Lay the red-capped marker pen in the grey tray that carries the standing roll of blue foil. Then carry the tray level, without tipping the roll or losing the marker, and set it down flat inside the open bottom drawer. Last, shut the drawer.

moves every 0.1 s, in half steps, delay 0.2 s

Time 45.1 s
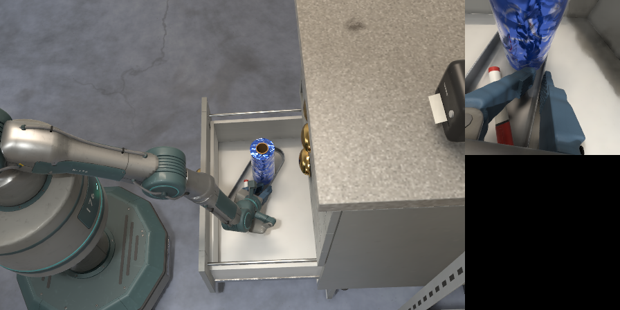C561 R499880421538564567587500451014e436753375

R493414492
R494408494
R496404495
R498404499
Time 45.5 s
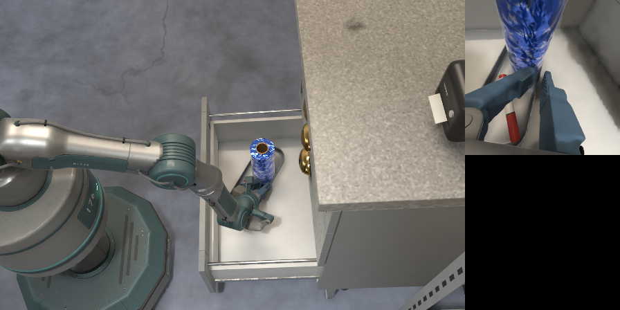C561 R497866418539563567587499450014e444736374

R499402502
R501400504
R501394504
R499390502
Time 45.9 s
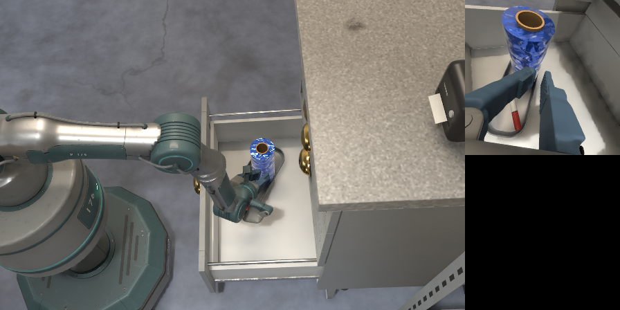C561 R497847418539564567587499450014e450715374

R499396502
R498408501500498500500
R491426497499496498500
R477442492499494496503
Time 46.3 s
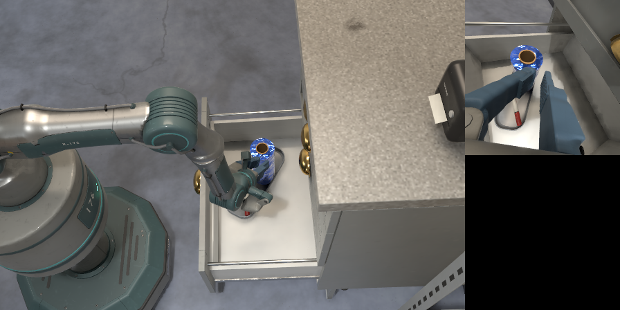C561 R497826418539564567587499450014e452694374

R454456485498494499500
R434462476496494501496
R413470468497494505500
R401480463496494507495
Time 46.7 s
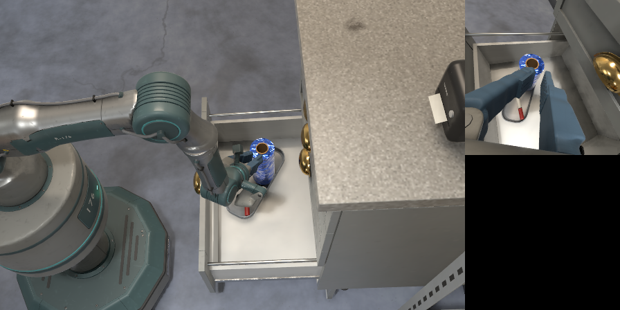C561 R491815416537565567588497453017e450681373

R392490462496494507500
R389498459497496509500
R390506456497498509500
R392512454497500511500
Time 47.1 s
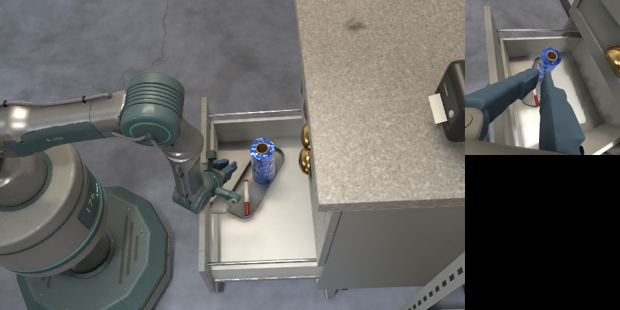C561 R470811408532568566590500456008e448673366

R393518451497502511500
R398522448499506511503
R411532448499506509503
R426540449495508506503
